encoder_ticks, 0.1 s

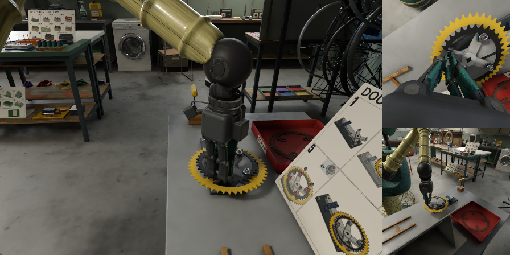R joints 138 -16 -63 124 53 -60 11, 480 -536 969, 0 0 -100, 99 -13 0, 8. Torso joints 507. Base. Camera 75 -714 1312, 74 47 -48, 53 -85 0
3616,1868,1327,3458,2653,1364,2168,8,507,0,0,2048

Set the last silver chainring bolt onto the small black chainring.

3630,1871,1337,3468,2643,1378,2421,7,507,0,0,2048
